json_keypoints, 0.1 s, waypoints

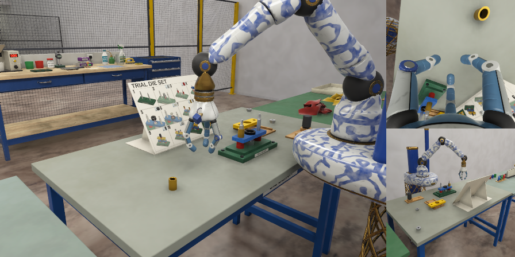R 378 383 113, 0 -1 -100, 100 0 0, 46, tips 0 -31 147, 27 16 147, -27 16 147. Base. Camera -200 1027 442, 66 -69 -30, -72 -70 1
{"arm": {"points": [378.0, 385.1, 233.3, 345.1, 383.3, 113.2, 411.3, 383.5, 113.4], "thumb": [0.0, -31.1, 146.5], "index": [26.5, 15.7, 146.7], "middle": [-27.3, 15.7, 146.6]}, "base": [0.0, 0.0, 0.000]}

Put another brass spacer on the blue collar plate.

{"arm": {"points": [387.9, 437.1, 217.0, 355.7, 436.4, 96.7, 421.9, 435.5, 97.2], "index": [26.6, 15.8, 146.7], "middle": [-27.3, 15.9, 146.5]}, "base": [0.2, 0.0, 0.000]}
